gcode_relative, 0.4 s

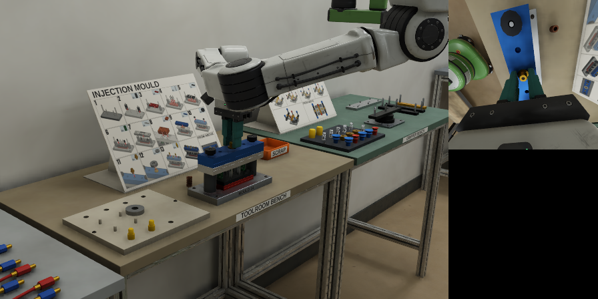R 780 -111 139, 0 0 -100, 95 -31 0, 23. Base. Camera 229 1244 570, 37 -88 -30, -92 -40 2

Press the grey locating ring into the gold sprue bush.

G91 G1 X5.0 Y10.5 Z36.8
